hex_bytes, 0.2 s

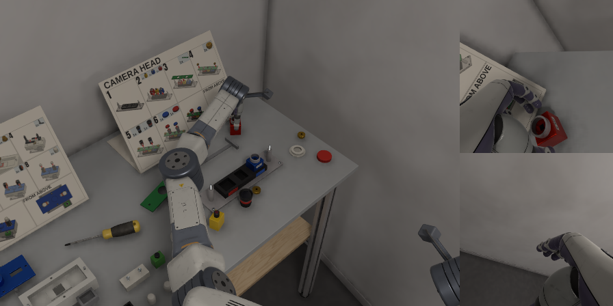R 438 823 397, 0 100 0, 95 0 30, 96, tips 15 -12 123, 21 106 124, 4 106 125, -13 107 122, -28 104 102. L 23 1041 1171, 0 100 0, 5 0 -100, 58, tips 15 -10 125, 24 -83 126, 6 -84 125, -10 -40 66, -21 -39 59. Base. Camera 1097, 0 72 70, 100 0 0

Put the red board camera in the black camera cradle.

8008008008008008000008008008008008008008008008008008008008008008007FF7FB8A280080080064F800800800800800800800800800800800800800800800800800800
